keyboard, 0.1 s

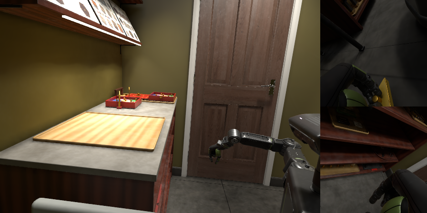R 358 586 1152, 0 100 1, -59 0 81, 7, tips 15 31 124, 15 63 126, 6 43 74, -10 41 66, -21 39 60. L 195 1133 231, 0 100 0, 56 0 -83, 4, tips 15 -37 124, 24 -59 125, 6 -55 124, -10 -43 56, -22 -42 51. Base. Camera 1196, 1 22 98, 100 -4 0

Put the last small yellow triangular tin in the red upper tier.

R> x1 L> d1 r4 w3 x4
